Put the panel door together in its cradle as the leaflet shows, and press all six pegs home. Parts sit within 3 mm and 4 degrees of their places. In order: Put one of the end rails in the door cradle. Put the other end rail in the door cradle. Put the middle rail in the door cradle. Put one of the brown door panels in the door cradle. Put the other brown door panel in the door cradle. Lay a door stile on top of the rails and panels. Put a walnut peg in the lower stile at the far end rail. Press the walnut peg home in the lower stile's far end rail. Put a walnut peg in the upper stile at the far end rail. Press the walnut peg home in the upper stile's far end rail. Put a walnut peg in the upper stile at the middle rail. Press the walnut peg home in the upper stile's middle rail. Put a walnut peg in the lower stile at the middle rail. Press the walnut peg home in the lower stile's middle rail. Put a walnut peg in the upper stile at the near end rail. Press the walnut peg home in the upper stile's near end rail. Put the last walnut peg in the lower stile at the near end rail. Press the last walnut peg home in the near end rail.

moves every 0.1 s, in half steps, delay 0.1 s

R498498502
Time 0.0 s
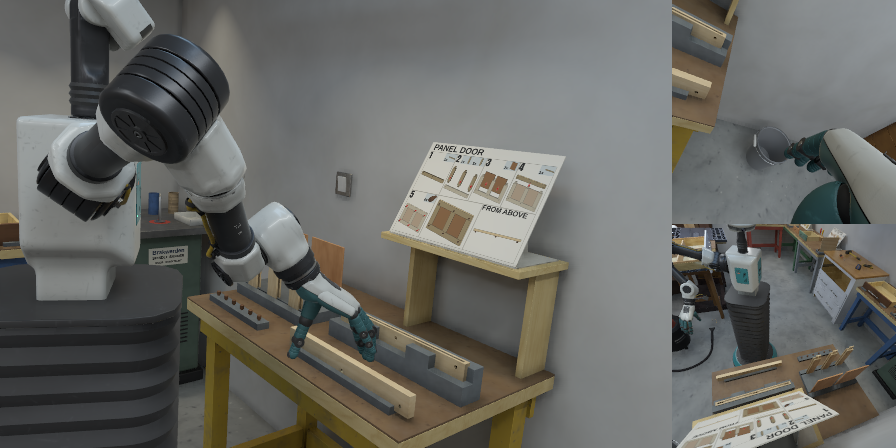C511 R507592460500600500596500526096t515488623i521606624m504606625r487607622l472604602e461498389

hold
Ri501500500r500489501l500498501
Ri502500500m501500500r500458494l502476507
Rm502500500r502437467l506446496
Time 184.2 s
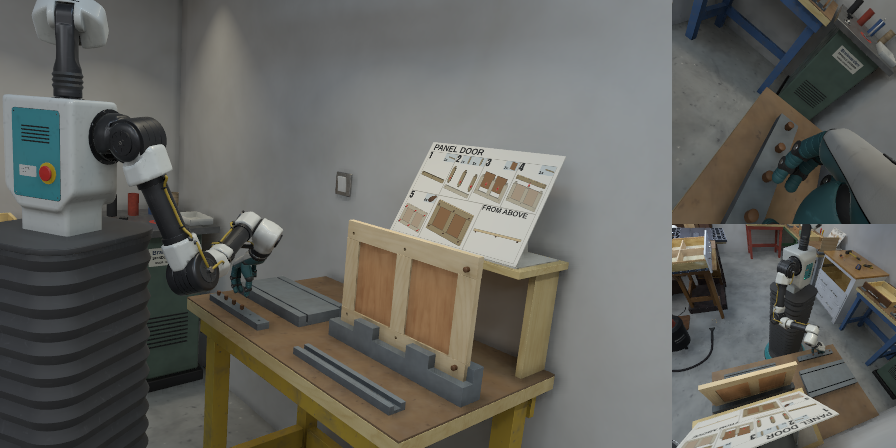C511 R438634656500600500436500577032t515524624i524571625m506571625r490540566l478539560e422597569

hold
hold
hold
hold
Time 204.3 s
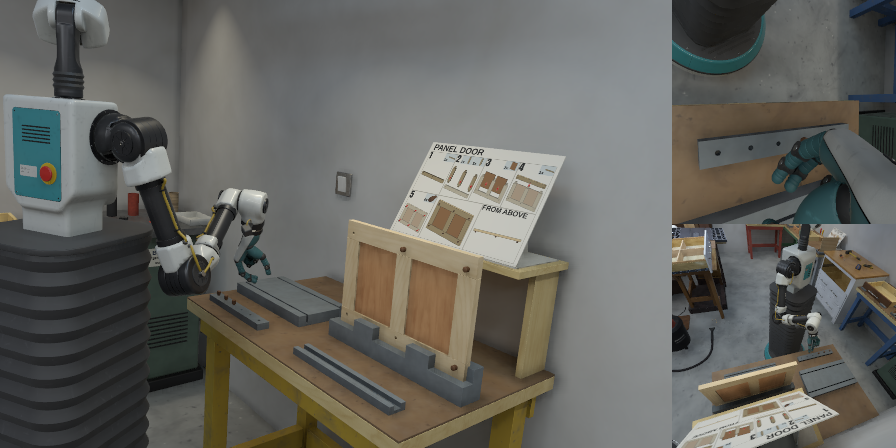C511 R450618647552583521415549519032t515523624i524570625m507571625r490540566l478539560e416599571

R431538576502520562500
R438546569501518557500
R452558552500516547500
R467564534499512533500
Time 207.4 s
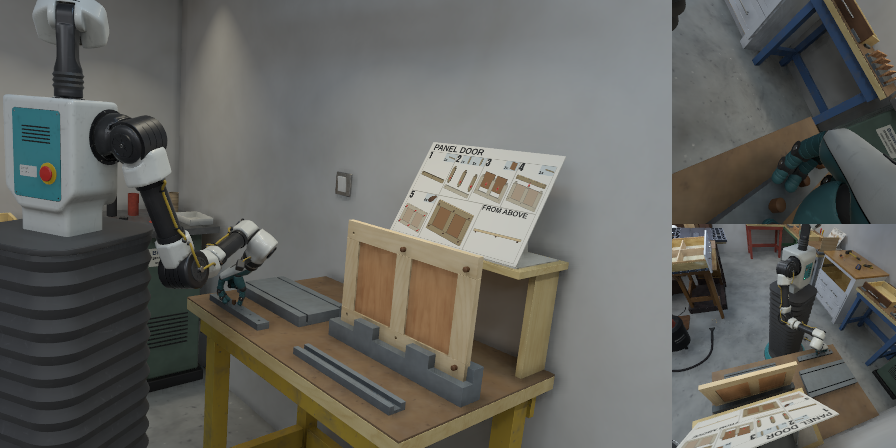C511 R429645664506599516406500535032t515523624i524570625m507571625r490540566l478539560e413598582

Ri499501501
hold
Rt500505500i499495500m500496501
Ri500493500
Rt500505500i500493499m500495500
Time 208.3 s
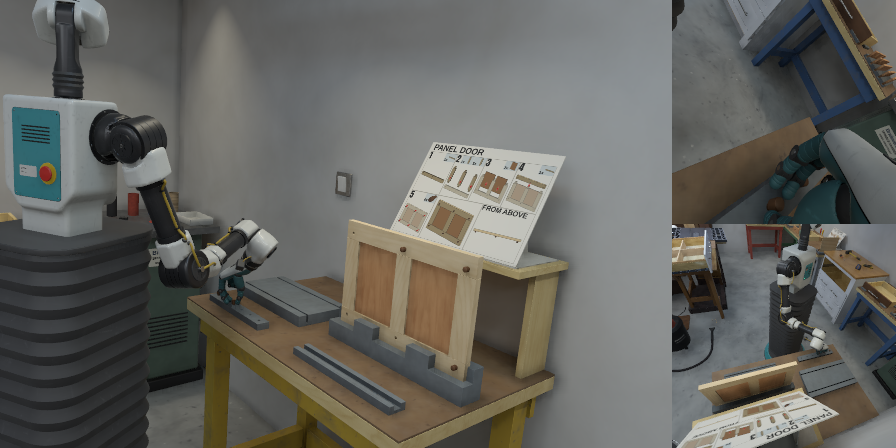C511 R429644664505598516406499535016t515531625i524563626m507562626r490540566l478539560e413598582

Rt500505500i499493500m500494500
Rt499500500i499493500m500494500
Ri499490499m500494500
Rt500503499i500495499m500499499
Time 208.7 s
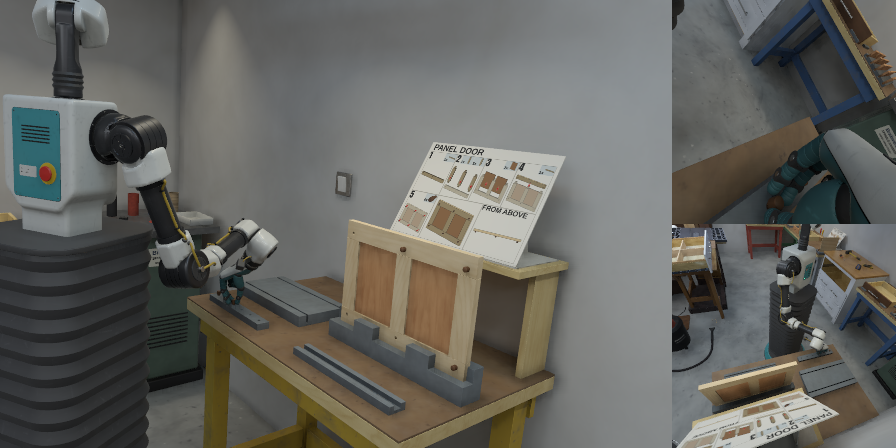C511 R430644664506598516406499535009t515532625i524557627m507555626r490540566l478539560e413598582

Rt501510497i499496498m499498498r500500499l501500499
Rt502516495i499496497m499497497r500500497l501500497
Rt502517495i498494497m499494497
Rr500500497l501500497
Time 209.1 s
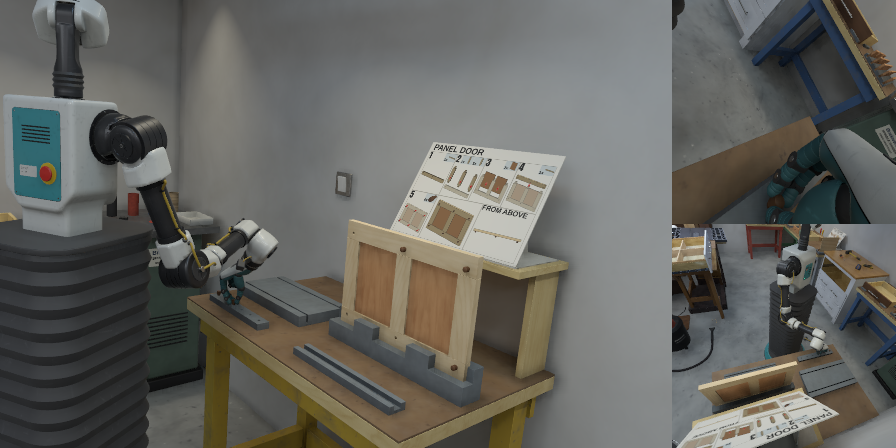C511 R430645664506598516406500535004t515535624i524556625m506554625r490540564l479539558e413598582

Rt501514496i498493498r500500497l501501497
Ri499492497
Rr500500497l500500498
Rr500500497l500500498
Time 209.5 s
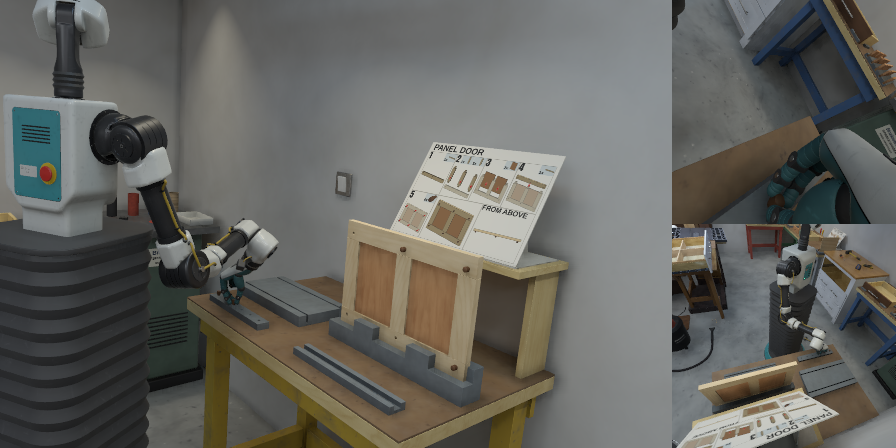C511 R430645664506598516406500535003t515536624i524555625m506554625r490540561l479540555e413598582

hold
R498486498
R500460498t502514495r500501498l500501499
R509434490499496496500
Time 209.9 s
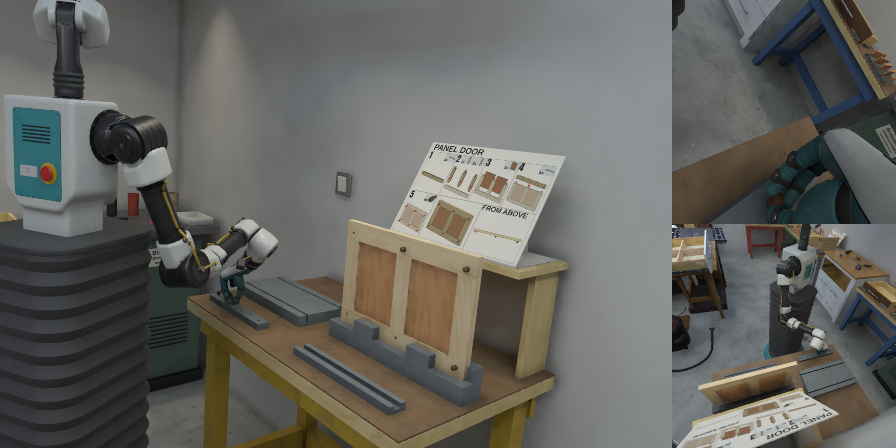C511 R430643664506599516406500535002t515537624i525555625m506553624r490540558l479540553e413598582

R522420476498492488500t502510497m500497499l500501499
R546424456496484476500t501508498i497493498m500498499r499501499l500501499
R569440438494476464500t502510497i497492497m500497499
R587458423491470455500t502512496i497491497m500496498r499502499l500501499
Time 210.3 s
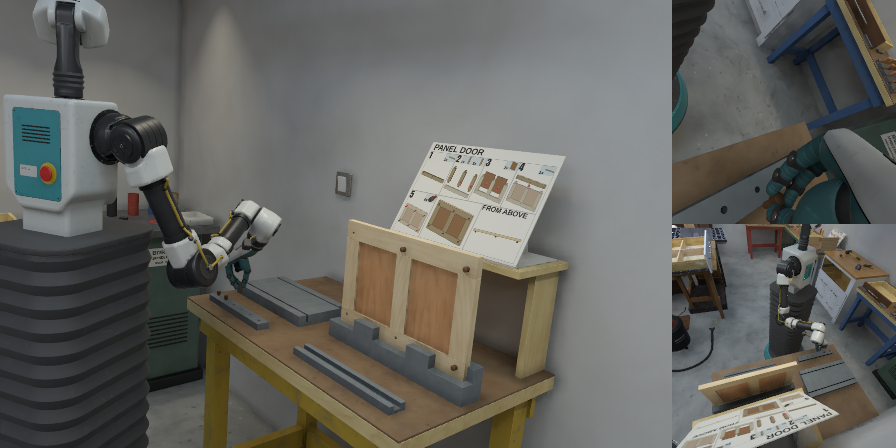C511 R437628657517597516405512527003t515537624i524556626m505553624r490541557l478541551e419597579

R594478416486468452500
R599490411484466450500
R600496407482464450500i498490496
R596500405478462451500
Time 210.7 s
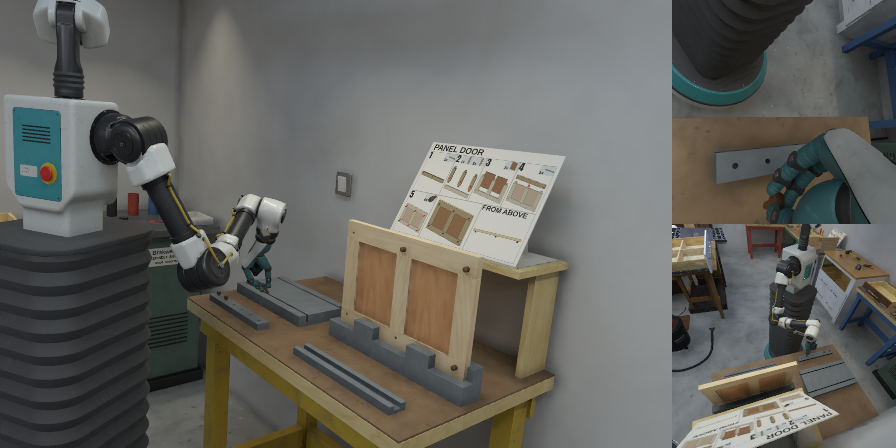C511 R459624640545588515411545503002t515537624i524557626m505552624r490543556l478542551e428594570

R592504406474462452500
R589504411472464452500
R585504415470464452500
R580508420470464454500
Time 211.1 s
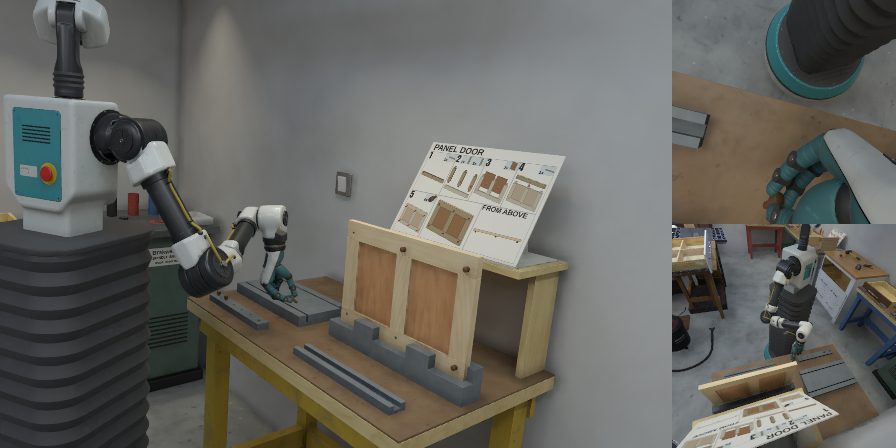C511 R479624621568571516434570471002t515537624i525556626m506552624r490543556l478542551e433591556

R577510423468464455500
R576512421466464453500
R573512423466464455500
R569510428466464455500
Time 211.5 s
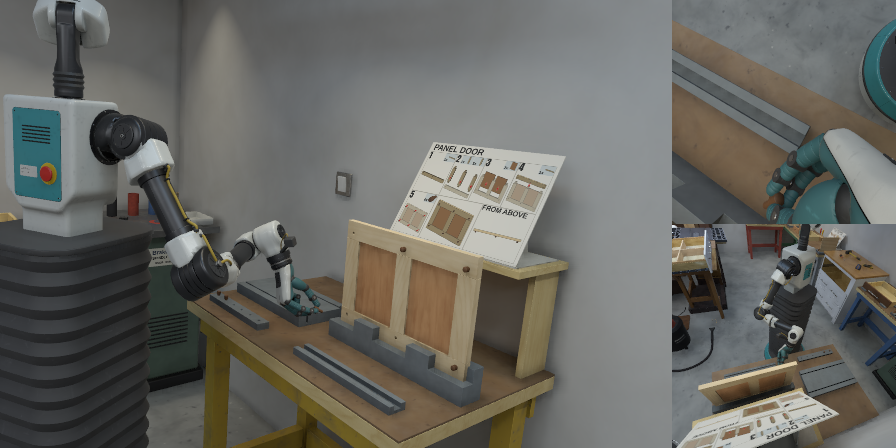C511 R496626605583551522469576442002t515537624i525556626m506552624r490543556l478542551e433588542

R566508432464464455500
R565510437465464457500i497490496m500498499
R565512439465462459500
R566514443465460459500
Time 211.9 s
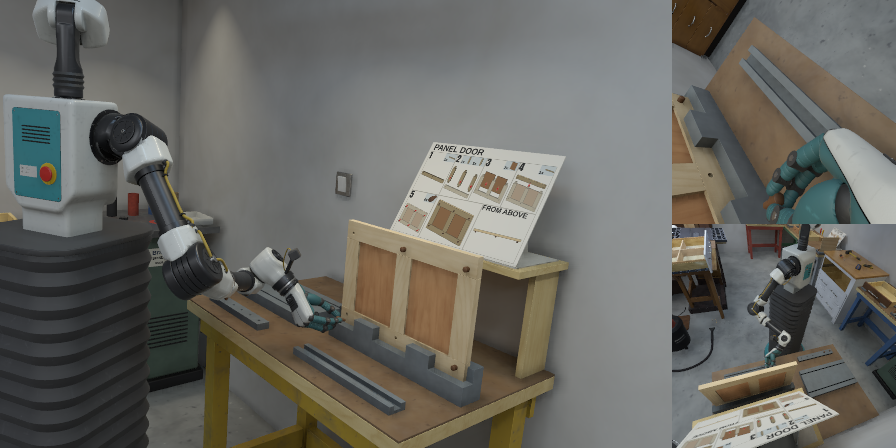C511 R511627592589531535509562422002t515537624i524556626m505552624r490543556l478542551e432583530

R568514444463460459500
R569518448464460463500
R570520454464460465500
R568528467471466472500
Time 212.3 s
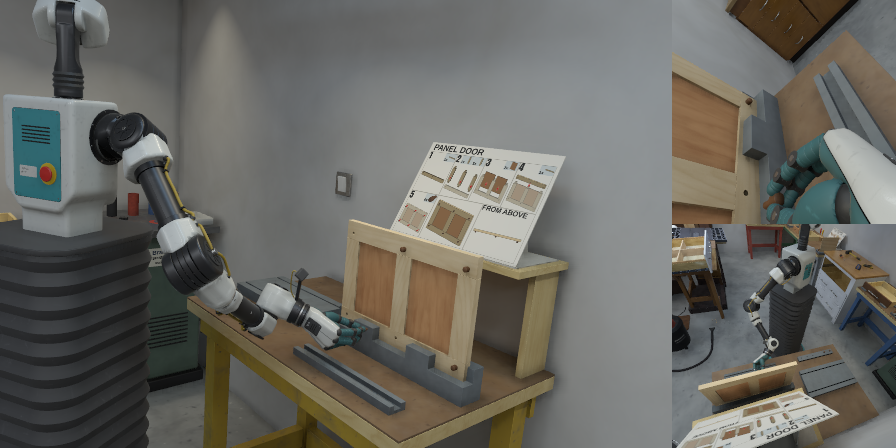C511 R526630581583518553546534418002t515537624i524556626m505552624r490543556l478542551e434578523

R561532486481478483500
R551528504489488494500
R542518522
R530506523
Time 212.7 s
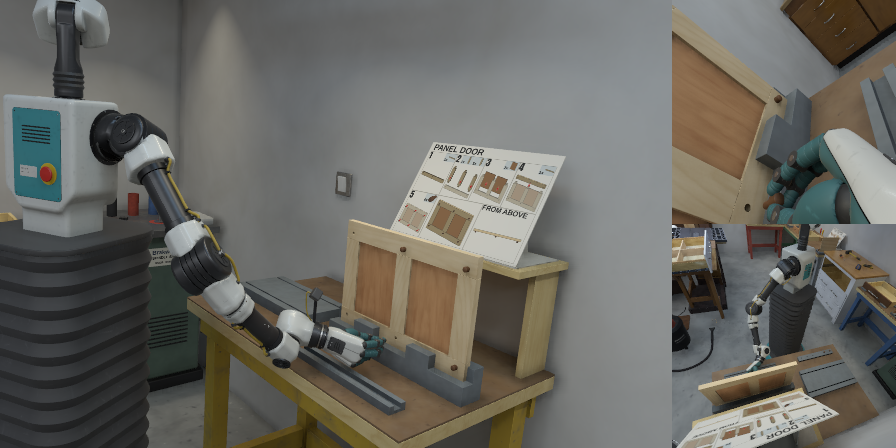C511 R538636580576516563560518422002t515537624i524556626m505552624r490543556l478542551e436580529

R512500514
Rt502510497m501499500
Rt501508497i498491496m501500500
Ri498491497
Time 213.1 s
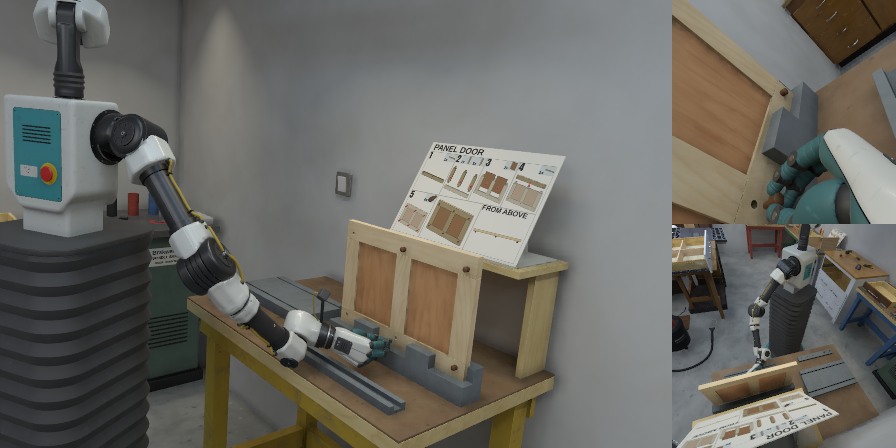C511 R541636582576516563560518422002t515537624i524556626m506552624r490543556l478542551e438582534

R498496502
R501494504502502498500
R503490506
R505490507502504498500
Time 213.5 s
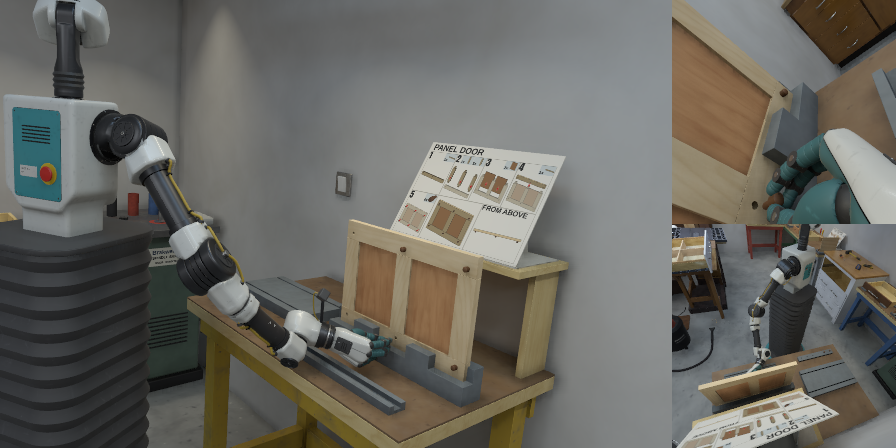C511 R541636582577515562560518422002t515537624i524556626m506553624r490543556l478542551e438582535

R506490509503506495500
R505492507
R503494506
R503494506
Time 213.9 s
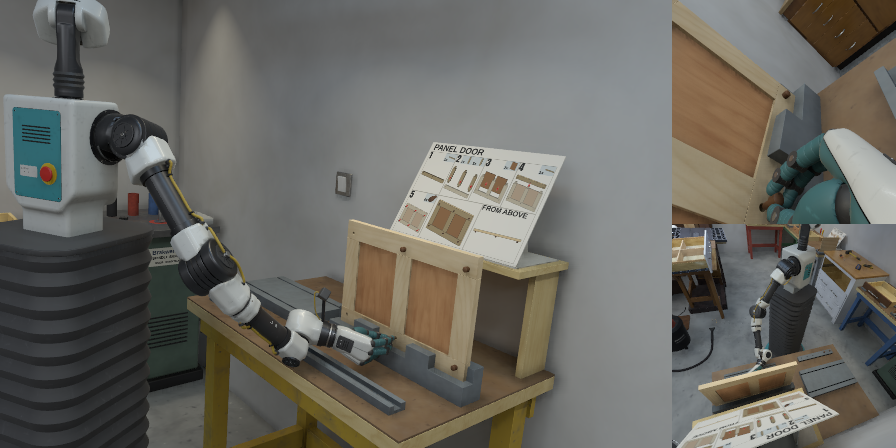C511 R543635583579513560558518420002t515537624i524556626m506553624r490543556l478542551e438583537

R503494506
R503496506
R503496506
R503496508
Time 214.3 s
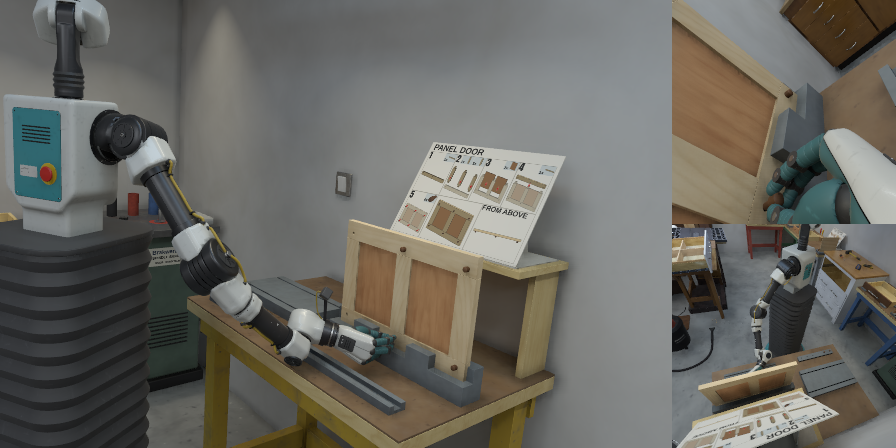C511 R544635584579513560558518420002t515537624i524556626m506553624r490543556l478542551e438583539

R503496508t502508497
R503498508
R506498509
R506496509t503510497i497490496
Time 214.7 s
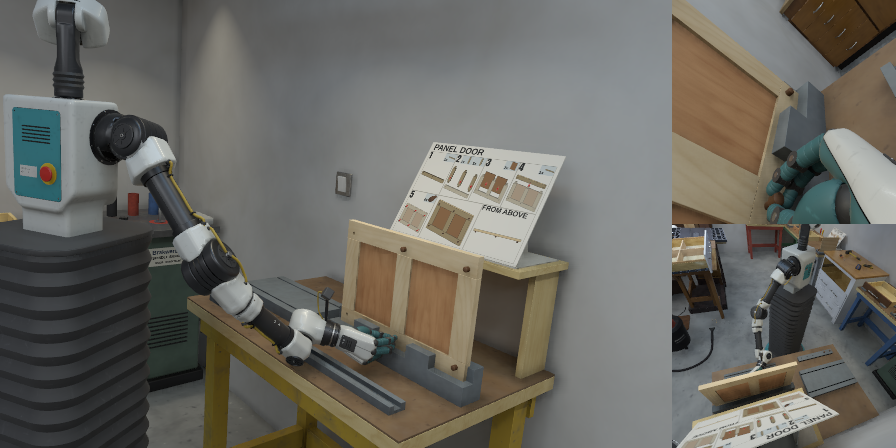C511 R545635585579513560558518420002t515537623i524556626m506552624r490543556l478542551e439583540

R506496511t503512497i497489496m500499500
R498496502
Rt502512496
Ri497488495
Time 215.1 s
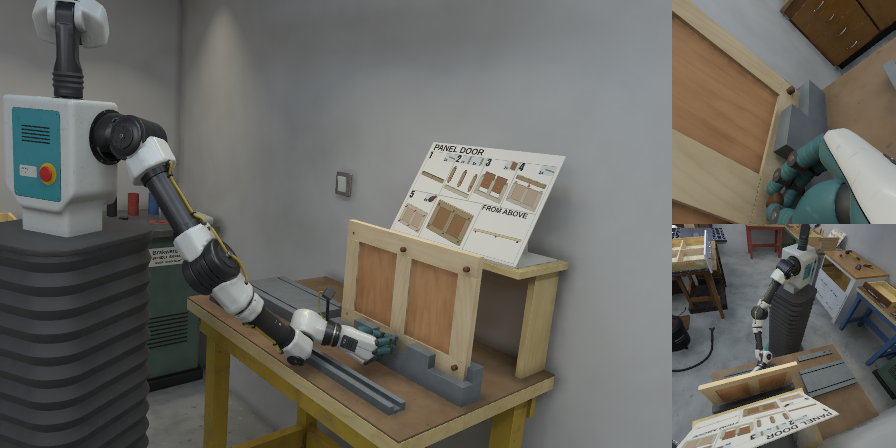C511 R545635585579513560558518421002t515537624i524557626m506553625r490543556l478542551e439584541

Rm500498499
hold
hold
Rt502510497i498490496m501500500
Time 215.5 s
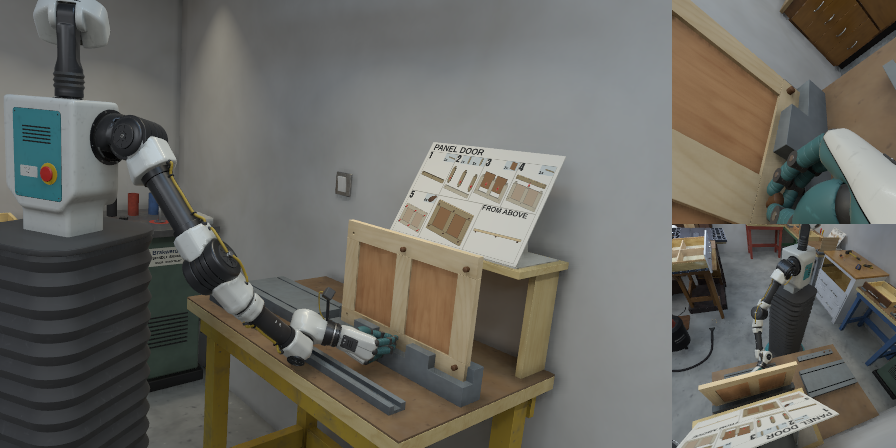C511 R545635585579513560558518421002t515537624i524556626m506552624r490543556l478542551e439583541

Rt501506498i499494498m500500501
R494494501t500501500i500499500m499500500
Rt500498500i499502500m500502500
R494494499t500496500i500503500m500504500
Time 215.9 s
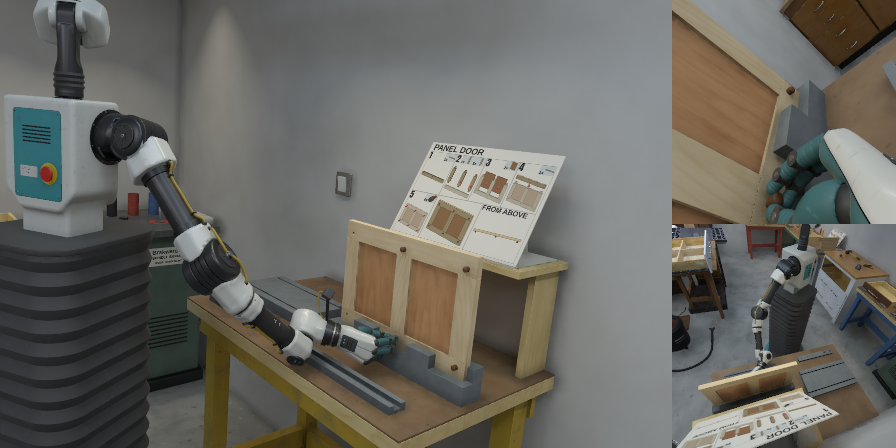C511 R545635585579513560558518420004t515536624i525558626m506553625r490543556l478542551e439583541

Rt500492500i500509500m501511500r500499501l500499501
R493496497t500490500i500511499m500515500r501497503
R491496495t500494500i499508499m500513500r500498506l501498505
R489496492i499502499m500505500r500499504l501499503
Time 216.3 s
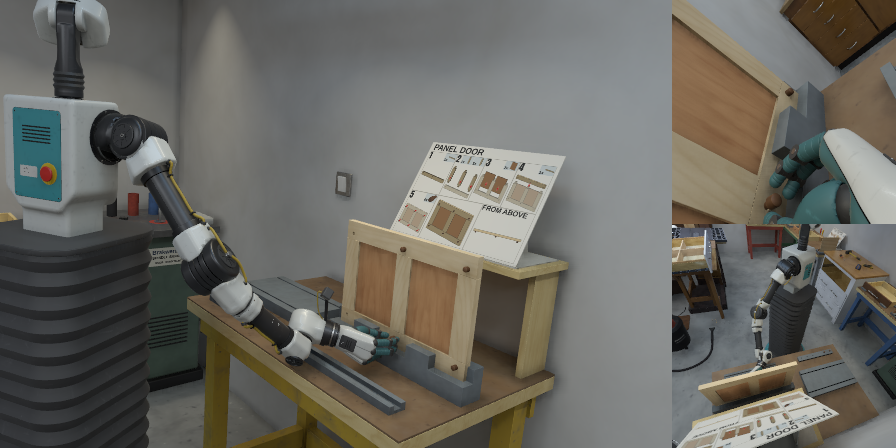C511 R544635584579513560558518420023t515528624i524567626m506565625r490540558l478541552e439583540

R490496487498500498500m500500501r500500503l501499506
R495496481493500495500r500500502
R500496478489500492500r500500502l500499504
R507498479488500490500r500500502l500500502
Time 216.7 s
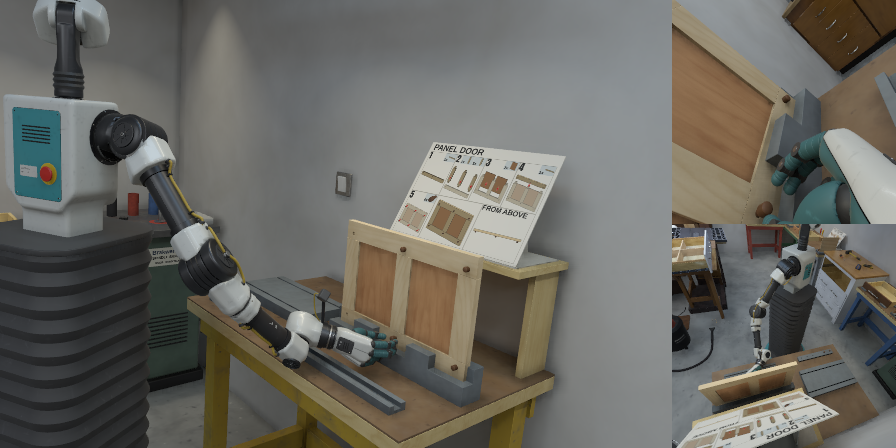C511 R543635581579513560558515420026t515527624i524568625m506568626r490540563l479539558e438583537

R508498487490500491500r500500502
R503498495r500500502
Rr500500502
hold
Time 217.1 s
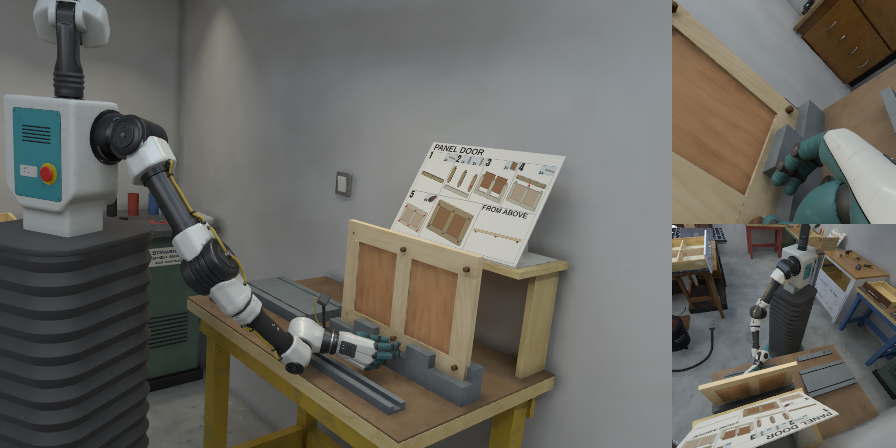C511 R544636578580512559559507419026t515527624i524568625m506567626r490540565l478539559e439583539

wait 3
R498494502
hold
R496494503
hold
hold
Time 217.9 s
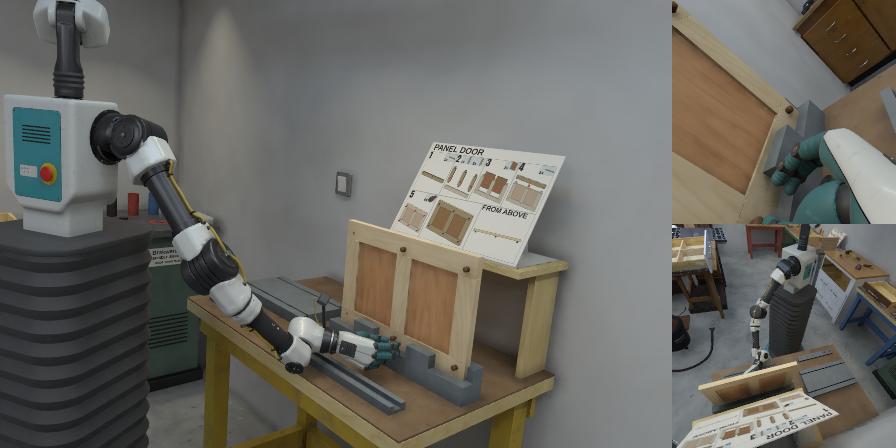C511 R544635578580512559559508419026t515527624i524568625m506567626r490540566l478539559e439583538

R498496502
R501496504
R503498506
R507500505
R507498507
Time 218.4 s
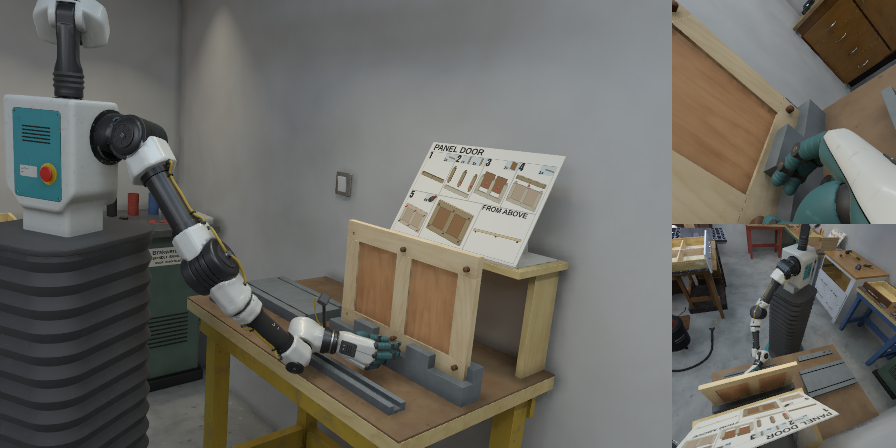C511 R545635579580512559559507419026t515527624i524568625m506567626r490540566l478539559e439583539

R506496509
R508496511t500499501
R510494513
R512494514
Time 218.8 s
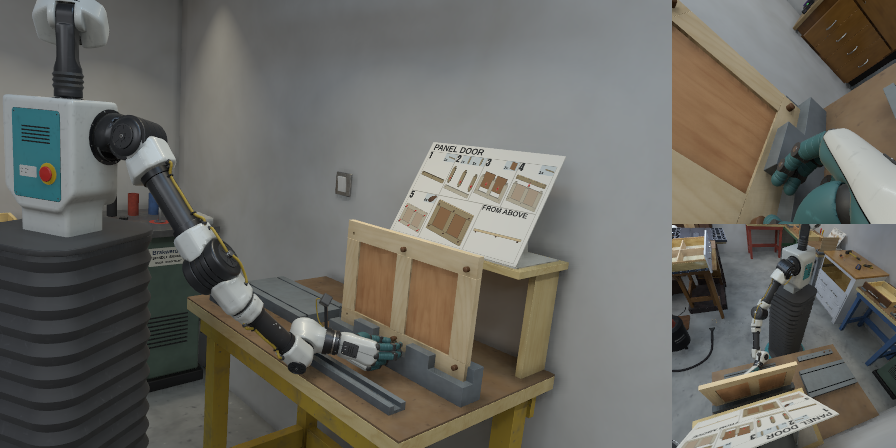C511 R546636579580512559559508419026t514527624i524568625m506567626r490540566l478539559e439583542

R513494516
R515494518t502500500
R515494518
R498496502500500500500t503500500
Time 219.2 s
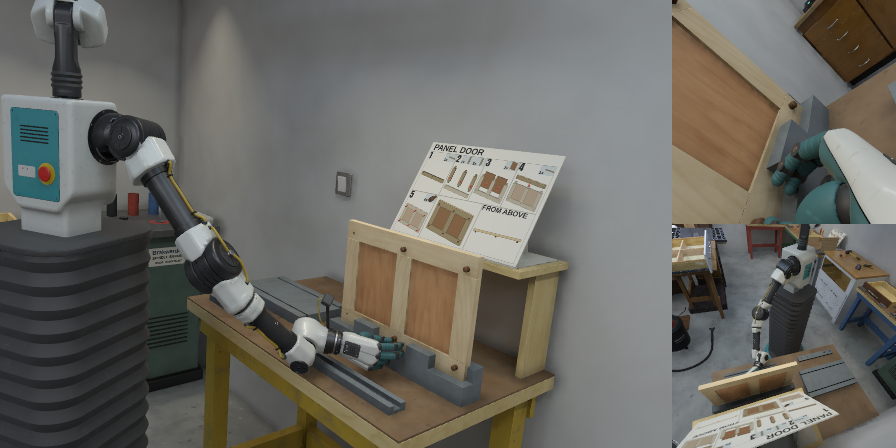C511 R547636580579512560559508420026t514526624i524568625m506567626r490540566l478539559e440584544

R498494502
hold
Rt500501500
hold
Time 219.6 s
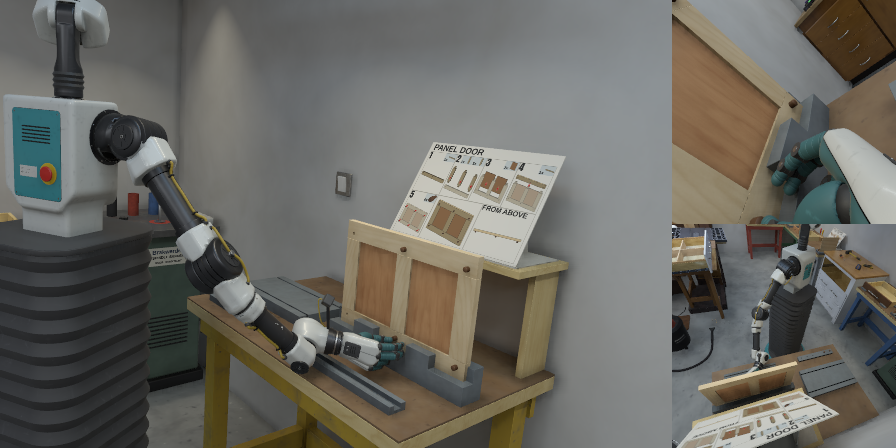C511 R547637580579512560560508420027t516526624i524568625m506567626r490540566l478539559e440583543

Rt499501500
Rt500498500i500503500m500503499
R487494494t500497500
R470494479498502500500m500502500
R459486482500510500500
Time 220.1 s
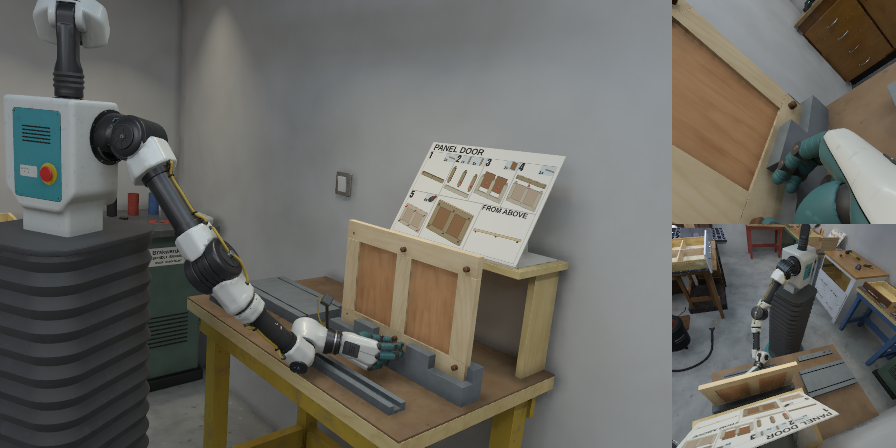C511 R545636579579513560559508420031t515524624i524570625m506570625r490540566l478539559e440583542

R458472503502522500500
R455468524506538501500
R453474536511552506500
R453486546516558512500
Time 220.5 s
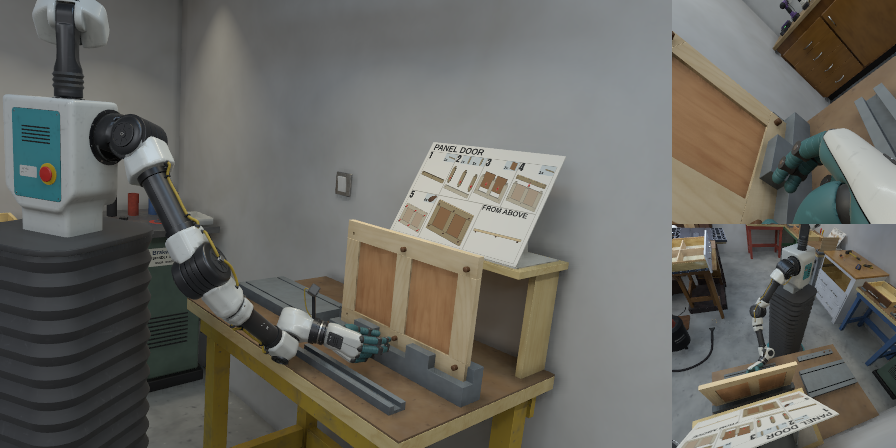C511 R537632579589512544542511410032t515523624i524571625m506570625r490540566l478539559e435585536

R453494550518560513500
R455500550521558515500
R453504550523558518500
R452506552524556520500
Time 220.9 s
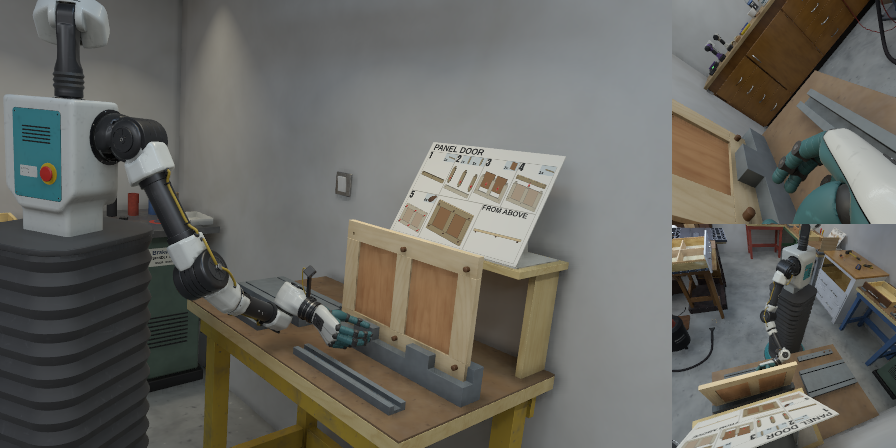C511 R528632587598519506501526403032t515523624i524571625m506570625r490540566l478539559e430592554

R449506557524556522500
R448506563526554524500
R446506568529552526500
R442508576533548527500
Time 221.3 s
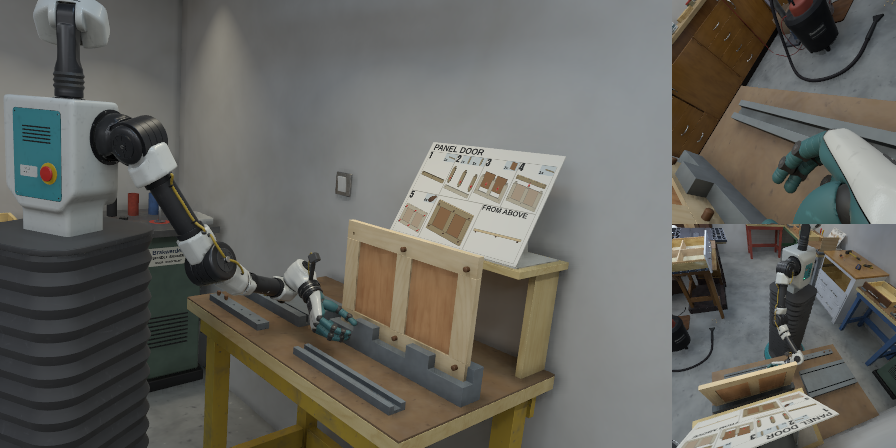C511 R517635597589537475460539417032t515523624i524571625m506570625r490540566l478539559e430592577

R435512584537546526500
R424512591540542522500
R415512597541536516500
R407510600540532510500
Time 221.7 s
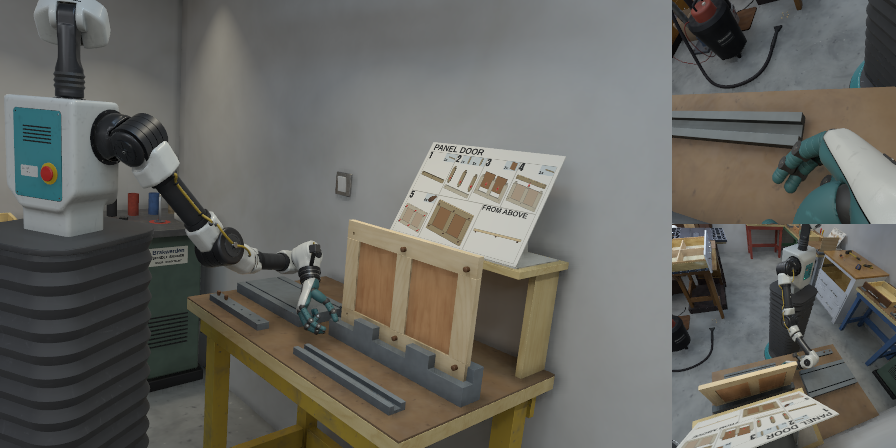C511 R502639615571560462431548446032t515523624i524571625m506570625r490540566l478539559e431586595

R405508599537528504500
R406502596531526501500
R409498598527528502500
R411494600521528507500
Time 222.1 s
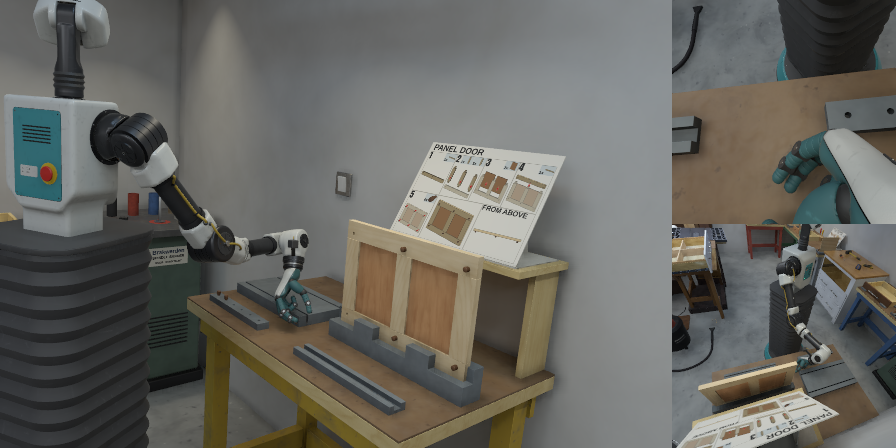C511 R482641636561571465421555474032t515523624i524571625m506570625r490540566l478539559e424586602

R411492600518528511500
R408488594517528516500
R405484588517526519500
R402478583518524523500
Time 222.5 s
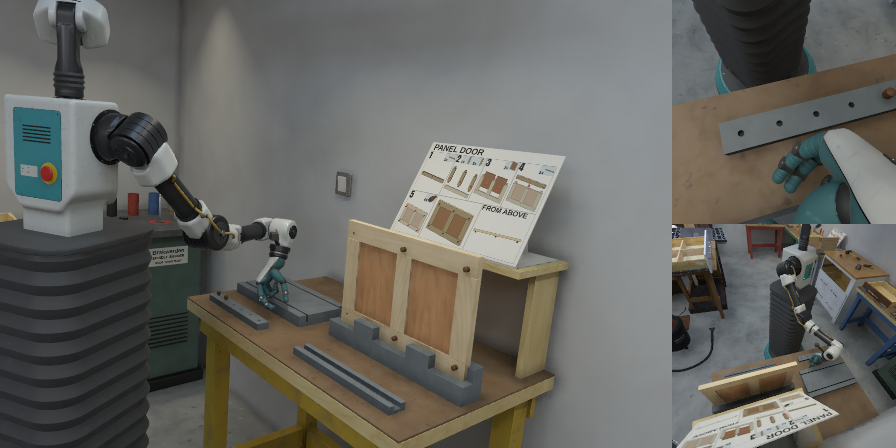C511 R463640656547580463413550498032t515523624i524571625m506570625r490540566l478539559e418581614

R396472584520524525500
R391468577525522526500
R388466571529520530500
R388468557533518531500
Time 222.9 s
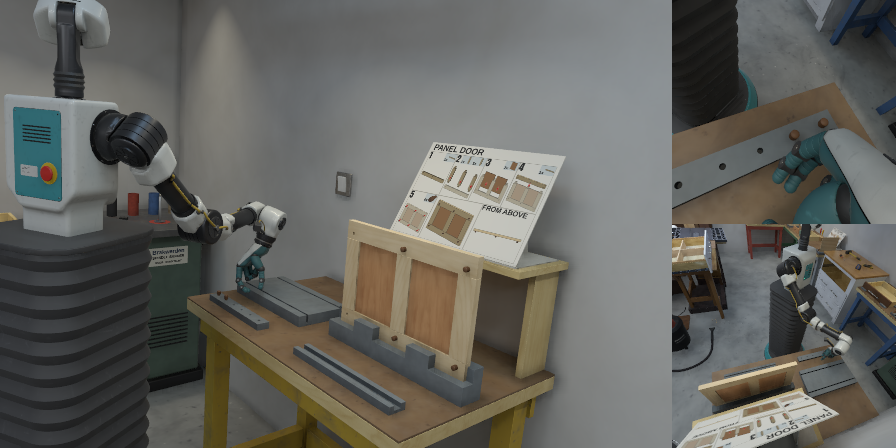C511 R440635674526592471407532519032t515523624i524571625m506570625r490540566l478539559e413578620

R390470544537516530500
R404490530537514526500
R424516518532510521500
R453538508520506513500
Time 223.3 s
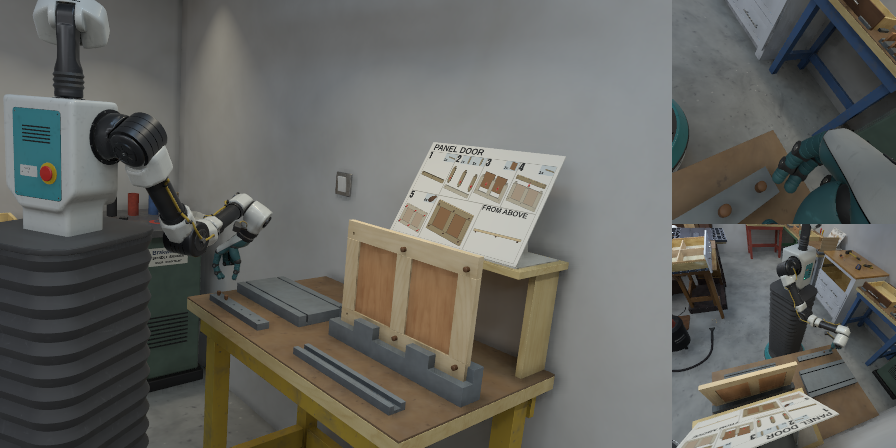C511 R419632684505600493406507534032t515523624i524571625m506570625r490540566l478539559e405586614

R480546503
R496534499502500502500
R500514498
hold
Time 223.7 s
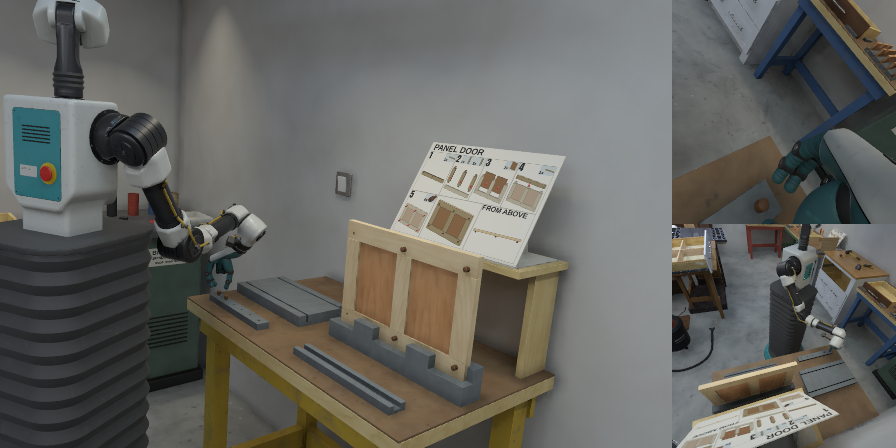C511 R414640685500600499407500536032t515523624i524571625m506570625r490540566l478539559e403589610

hold
hold
hold
hold
R499498496
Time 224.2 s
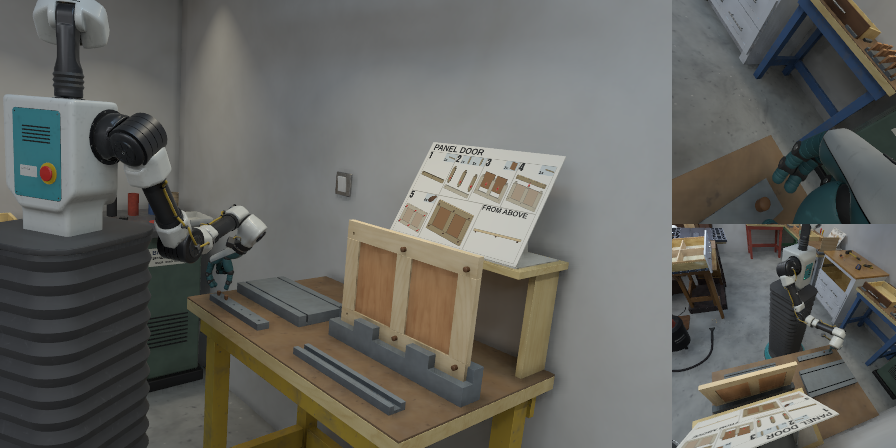C511 R414640685500600500407500535032t515523624i524571625m506570625r490540566l478539559e403589610

hold
hold
hold
R493508497
R491518495502500500500
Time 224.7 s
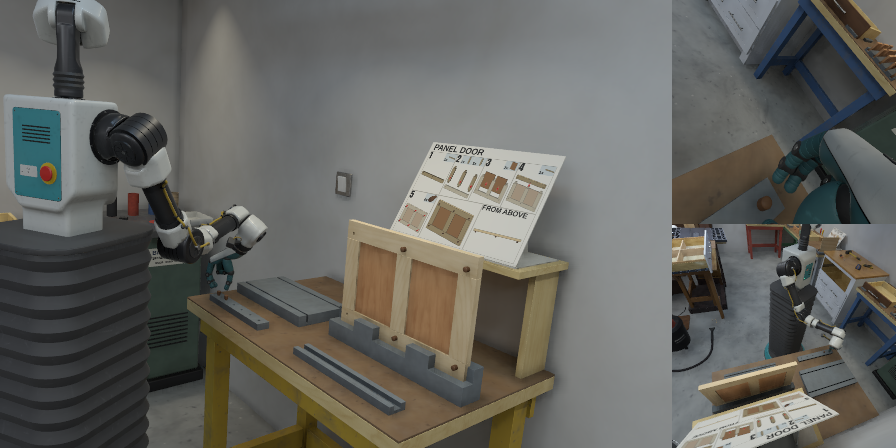C511 R415640684500600500407500535032t515523624i524571625m506570625r490540566l478539559e403589609

R493522493
R497516496
R498508498
hold
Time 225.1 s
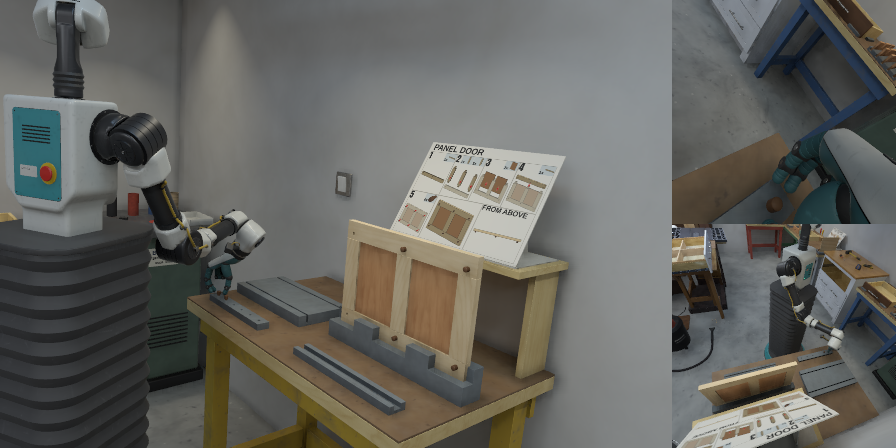C511 R414644683500600500406500535032t515523624i524571625m506570625r490540566l478539559e402590608

hold
hold
Rt500505500i500496500m500495500
hold
Rt500505500i500496500m500495500
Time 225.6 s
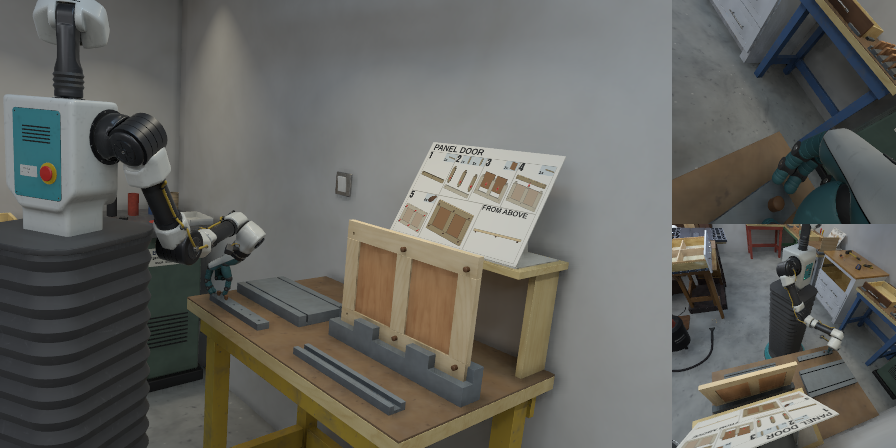C511 R414645684500600500407500535028t515525624i524569625m506568625r490540566l478539559e402590608

Rt500504500i500496500m500495500
Rt500504500i500496500m500495500
Rt500504500i500496500m500495500
Rt500504500i500496500m500495500
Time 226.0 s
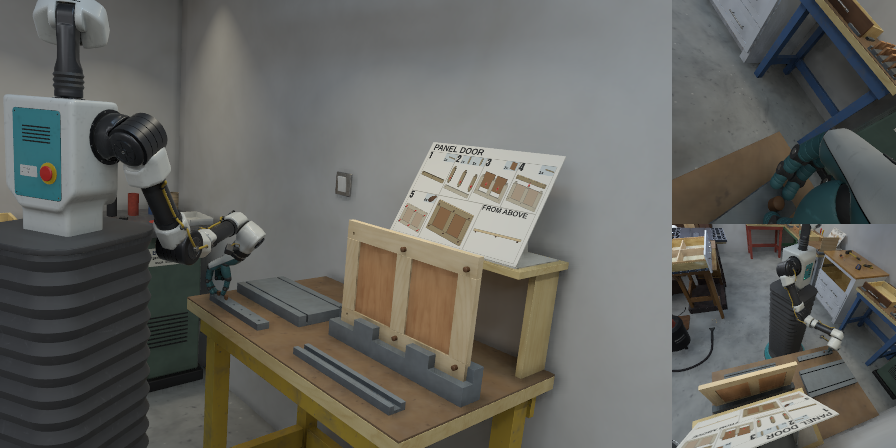C511 R414645684500600500407500535017t515530624i524564625m506561625r490540566l478539559e402590608

Rt500504500i500496500m500495500
Rt500504500i500496500m500495500
Rt499500500i500496500m500495500
Ri500495500m500495500
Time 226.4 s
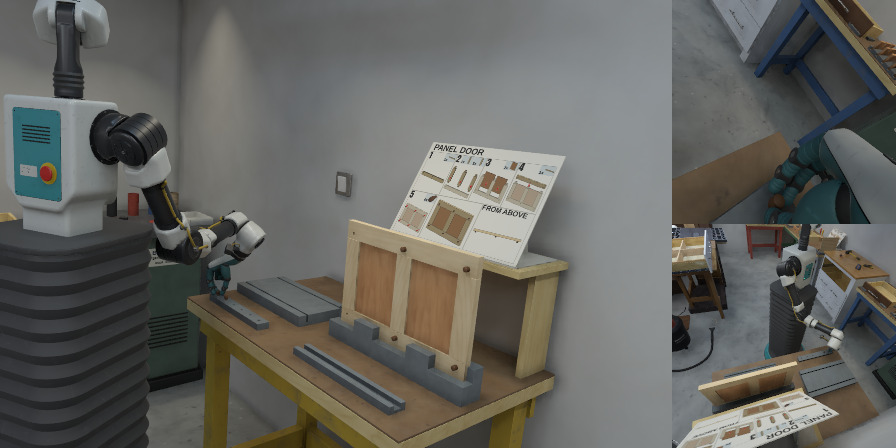C511 R414645684500600500407500535008t515534625i524559625m506555626r490540566l478539559e402590608

Ri500495500m500498500
Ri500495500m500500499
Rt500502499i500498500m500499499
Rt501508498i499498499m500496498r500500499
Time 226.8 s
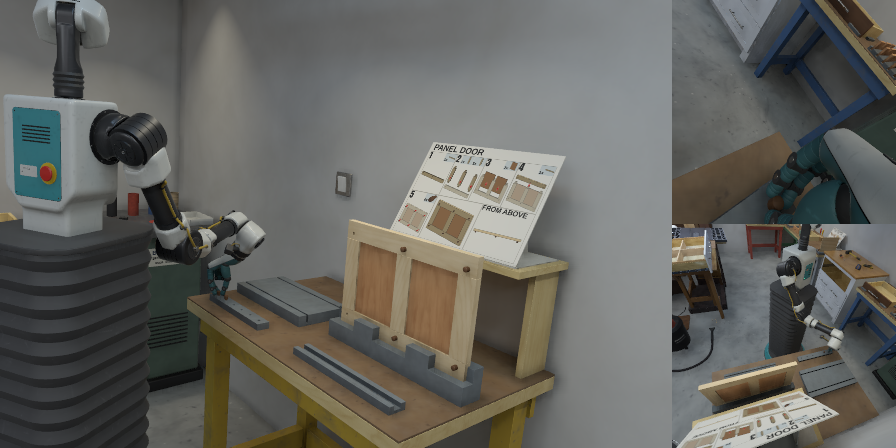C511 R414645684500600500407500535007t515532625i524554626m506553625r490540566l478539559e402590608

Rt502514497i499496498m499493498r500500497l501500498
Rt502516495i498494497m499493497
R500492498t501510497i499495498m500495498r500500497l501500497
R500470498i498494497m500498499r500500497
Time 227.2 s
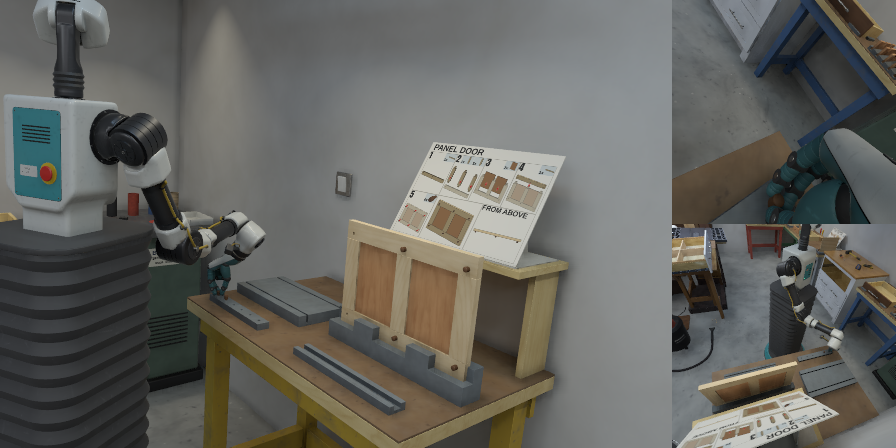C511 R414645684500600500407500536002t515536624i524556626m506549624r490540563l479540558e402590608

R503446495499498496500i498492497l501500498
R523436482501492482500r500500497l500500498
R547438468501488467500
R573444454503484455500t500510497i498491497r500501497l500500498
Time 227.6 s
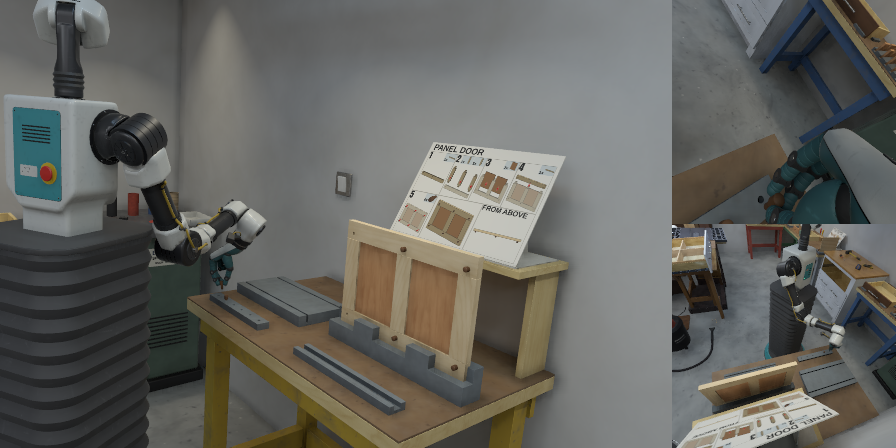C511 R418635681509600501406508532002t515535624i524556626m506549624r490540560l479540555e402590608

R592448442503478447500t501512497m500498499l500501498
R602452433505476442500t501512496i498490496m500497499r500501498l500501498
R603454426507474442500t501513496l500501498
R603454420505470444500i498489496m500496499r499501499
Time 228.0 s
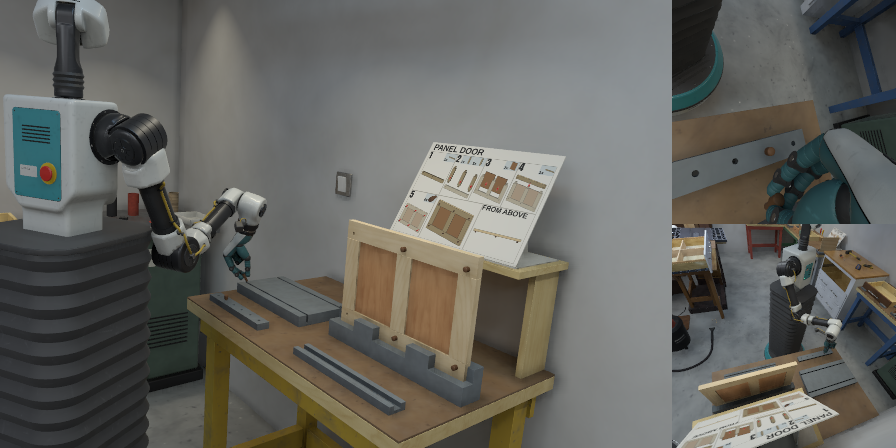C511 R439624670543590509411541520001t515536624i524556626m506549624r490541558l478541553e402593602

R598452415503466445500m500496498l500501499
R591454410499464445500
R582454408495462446500m500497498r500501499l500501499
R576452409491462445500
